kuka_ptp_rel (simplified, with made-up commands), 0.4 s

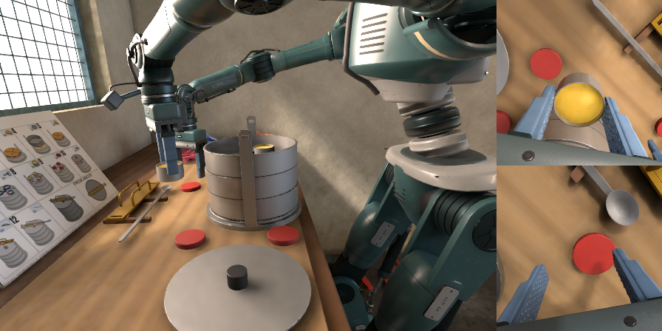R joints 79 20 -96 66 -96 77 -12, 556 -114 72, 0 0 -100, 86 -51 0, 72. L joints 94 25 -103 79 95 -79 -97, 533 115 158, 0 0 -100, 49 -87 0, 51. Torso joints 432. Base. Camera 340 657 306, 6 -96 -28, -100 -5 -6

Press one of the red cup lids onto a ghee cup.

R: PTP_REL {A1 0.03, A2 -0.03, A3 0.01, A4 -0.05, A5 0.03, A6 0.04, A7 -0.02}
L: PTP_REL {A1 5.91, A2 -2.18, A3 3.05, A4 10.28, A5 3.74, A6 -4.36, A7 -4.38}
L: GRIP(40.4)
SET_base({forward -0.3, left 0.1, turn_left 0.00})
